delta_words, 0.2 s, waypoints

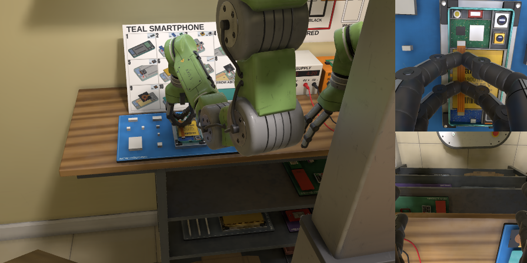R 346 553 792, 0 100 0, -98 0 -18, 126, tips 18 -74 147, 18 74 147, -18 74 147, -18 -74 147. L -44 642 1002, -2 98 17, 99 0 14, 0, tips 18 6 146, 18 -5 146, -18 -5 146, -18 6 146. Camera 691, 1 56 83, 100 -2 0

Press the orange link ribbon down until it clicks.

R right 0 L down 6 tipaway 0t500468478i500544464m500543465r500457465
